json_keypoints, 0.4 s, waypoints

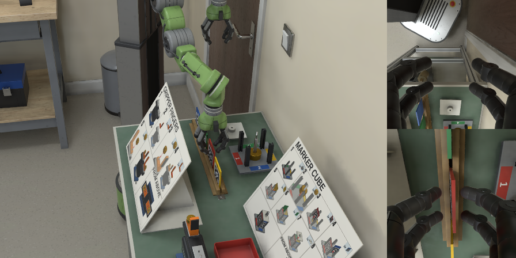R 348 -512 884, 0 0 -100, 87 50 0, 23, tips 19 -20 147, 18 20 146, -18 20 147, -18 -20 147. L 227 -37 1041, 0 0 -100, 88 47 0, 49, tips 18 33 146, 18 -33 146, -18 -33 146, -18 33 146. Base. Camera 697 -1882 2025, -23 76 -60, 95 30 2
{"right": {"points": [348.0, -512.3, 1004.2, 328.9, -522.7, 884.2, 366.4, -501.3, 884.2], "thumb": [18.6, -19.6, 146.7], "index": [18.4, 19.5, 146.0], "middle": [-18.4, 20.2, 146.7], "ring": [-18.4, -20.0, 146.6]}, "left": {"points": [227.2, -37.1, 1161.3, 257.8, -20.8, 1041.3, 196.5, -53.4, 1041.3], "thumb": [18.4, 32.6, 146.4], "index": [18.4, -32.8, 146.4], "middle": [-18.4, -32.8, 146.4], "ring": [-18.4, 32.8, 146.4]}, "base": [0.0, 0.0, 0.000]}

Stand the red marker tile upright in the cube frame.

{"right": {"points": [348.0, -512.3, 1003.9, 332.6, -520.7, 883.9, 362.8, -503.4, 883.9], "thumb": [18.6, -14.4, 146.8], "index": [18.4, 15.9, 147.1], "middle": [-18.4, 15.1, 146.4], "ring": [-18.4, -16.6, 146.4]}, "left": {"points": [227.3, -37.0, 1161.3, 257.9, -20.7, 1041.3, 196.7, -53.3, 1041.3], "thumb": [18.4, 32.7, 146.4], "index": [18.4, -33.1, 146.4], "middle": [-18.4, -33.1, 146.4], "ring": [-18.4, 33.1, 146.4]}}
